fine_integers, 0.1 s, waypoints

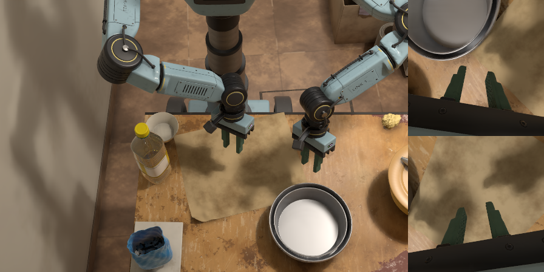R 409 35 95, 30 -1 -95, -49 -86 -15, 33. L 468 252 104, 36 1 -93, -69 -67 -28, 33. Camera 1078 71 1468, -45 -8 -89, -4 100 -7
40939,3528,9477,-29200,8126,-4535,3302,46831,25180,10440,-26907,11838,-4972,3296

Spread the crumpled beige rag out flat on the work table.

36353,7248,8569,-29716,806,-3451,3302,46940,24691,9486,-28397,8869,-5704,3296
